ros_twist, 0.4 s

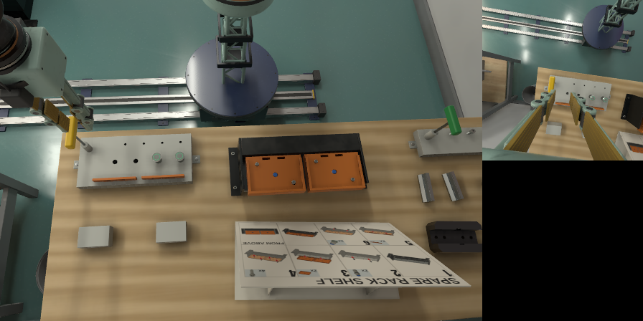R 646 -411 214, 0 2 -100, 0 100 2, 40. Base. Camera 977 -108 871, -32 8 -94, 7 100 6

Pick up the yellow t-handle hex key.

twist: {linear: {x: -0.013, y: -0.072, z: -0.060}, angular: {x: 0.00, y: 0.00, z: 0.00}}
gripper: {position: 0.040}
cmd_vel: {linear: {x: 0.000, y: 0.000}, angular: {z: 0.000}}
